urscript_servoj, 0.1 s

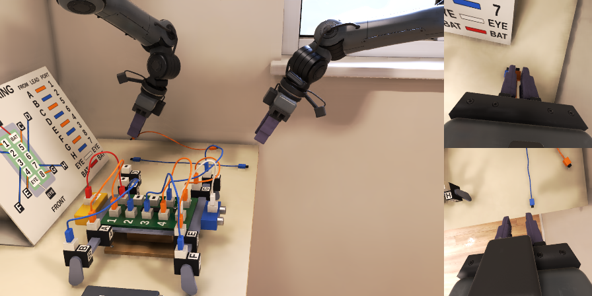R joints 50 19 -87 89 -48 -21 50, 376 87 116, 0 50 -87, 100 0 0, 31. L joints 51 44 -80 70 -76 -43 27, 455 446 81, -2 45 -89, 100 3 -1, 13. Torso joints 611. Base. Camera -651 67 504, 92 11 -38, 12 -99 0
servoj([0.8666, 0.3246, -1.5221, 1.5553, -0.8328, -0.3750, 0.8785]) # right
rq_move(170) # right
servoj([0.8920, 0.7759, -1.3979, 1.2225, -1.3202, -0.7527, 0.4659]) # left
rq_move(220) # left
set_torso([0.611])
set_base([0.000, 0.000, 0.0000])

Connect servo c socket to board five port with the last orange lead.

servoj([0.8840, 0.8267, -1.3623, 1.2742, -1.2989, -0.6780, 0.4323]) # left
rq_move(255) # left
set_base([0.000, 0.000, 0.0001])
